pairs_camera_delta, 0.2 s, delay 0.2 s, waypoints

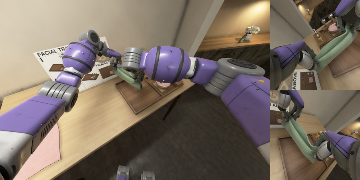R 11 -59 531, -1 63 77, 31 -73 60, 5, tips 14 38 122, 21 57 124, 4 60 124, -12 55 122. L -122 -152 608, 0 64 77, -81 45 -38, 4, tips 18 -36 124, 21 -55 126, 4 -54 125, -13 -49 122. Base. Head 3 51. Camera 520, 0 -63 -77

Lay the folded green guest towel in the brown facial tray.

R: position x=+1 y=+1 z=+0 rotation rx=-0.1 ry=-0.2 rz=-0.3 grip=-5 thumb thumb_x=+2 thumb_y=+6 thumb_z=-2 index index_x=+0 index_y=-4 index_z=-1 middle middle_x=+0 middle_y=+0 middle_z=+0 ring ring_x=+0 ring_y=+0 ring_z=+0 | L: position x=+1 y=+0 z=-1 rotation rx=+0.1 ry=-0.4 rz=-0.5 grip=-4 thumb thumb_x=-2 thumb_y=-10 thumb_z=-4 index index_x=+0 index_y=+7 index_z=-3 middle middle_x=+0 middle_y=+1 middle_z=-1 ring ring_x=+0 ring_y=+0 ring_z=+0 | base forward=+17 left=+7 turn_left=-10.5
